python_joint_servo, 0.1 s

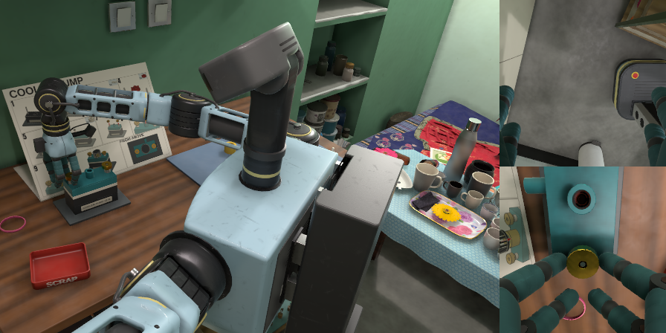R joints 85 11 -76 49 -102 97 61, 605 -97 113, 0 0 -100, -92 40 0, 25, tips 19 -21 131, 19 21 131, -19 12 131, -19 -12 132. L joints 30 119 -26 111 -64 88 -83, 337 472 221, 0 0 -100, 0 -100 0, 112, tips 19 66 131, 19 -66 131, -19 -66 131, -19 66 131. Torso joints 632. Base. Camera -160 576 811, 32 -78 -55, -89 -44 11
right.servo_j([1.489, 0.183, -1.325, 0.852, -1.784, 1.685, 1.060])
right.gripper.move(0.025)
right.move_thumb(0.019, -0.021, 0.131)
right.move_index(0.019, 0.021, 0.131)
right.move_middle(-0.019, 0.012, 0.131)
right.move_ring(-0.019, -0.012, 0.132)
left.servo_j([0.529, 2.085, -0.449, 1.941, -1.111, 1.535, -1.456])
left.gripper.move(0.112)
left.move_thumb(0.019, 0.066, 0.131)
left.move_index(0.019, -0.066, 0.131)
left.move_middle(-0.019, -0.066, 0.131)
left.move_ring(-0.019, 0.066, 0.131)
torso.move(0.632)
base.move(0.000, 0.000, 0.000)

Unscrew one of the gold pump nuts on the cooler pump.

right.gripper.move(0.024)
right.move_thumb(0.019, -0.020, 0.131)
right.move_middle(-0.019, 0.006, 0.131)
right.move_ring(-0.019, -0.006, 0.132)
